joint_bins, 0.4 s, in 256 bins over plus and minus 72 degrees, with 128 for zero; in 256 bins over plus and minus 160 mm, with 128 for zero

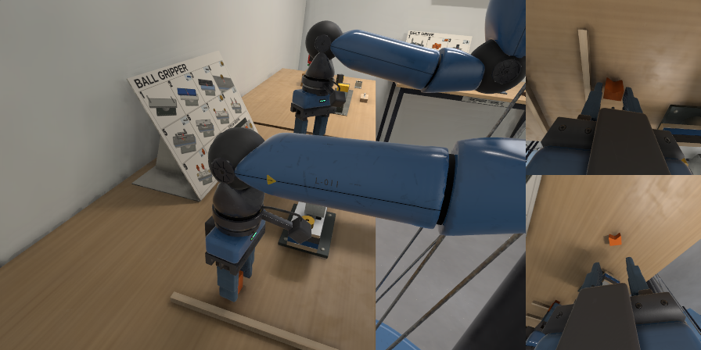R joints -3 -11 110 0 -99 45, 368 -201 128, 0 0 -100, -68 -74 0, 45. L joints -9 -3 84 0 -82 2, 405 165 31, 0 0 -100, -12 -99 0, 39. Torso joints 838. Base. Camera 292 459 426, 23 -82 -52, -95 -30 6

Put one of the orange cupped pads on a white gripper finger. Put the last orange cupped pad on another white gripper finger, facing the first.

134 130 113 128 141 129 122 128 129 125 128 130 128 106 128 128 128 128
